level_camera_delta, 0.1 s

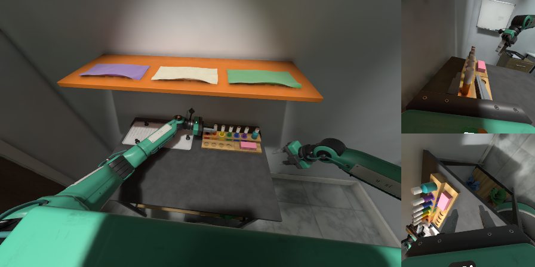R 384 575 344, -31 87 38, 54 50 -68, 50. L 76 574 545, 98 18 -2, -2 0 -100, 33. Base. Head 6 49. Camera 669, 0 75 66, 100 0 0

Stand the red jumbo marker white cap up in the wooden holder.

R500500500 L479496500500500500500
